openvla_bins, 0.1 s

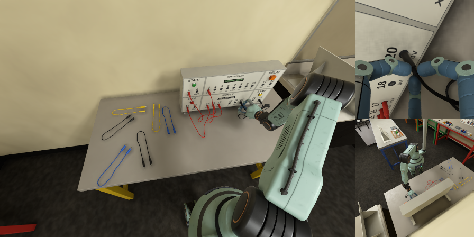R 446 -86 927, -22 -42 88, -6 91 42, 10, tips 0 -14 133, 11 6 132, -11 7 132. Base. Head -9 54. Camera 762, 0 -58 -81

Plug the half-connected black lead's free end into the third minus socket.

128 128 128 128 128 128 9 128 128 128 127 128 128 129 128 128 128 128 128 128 128
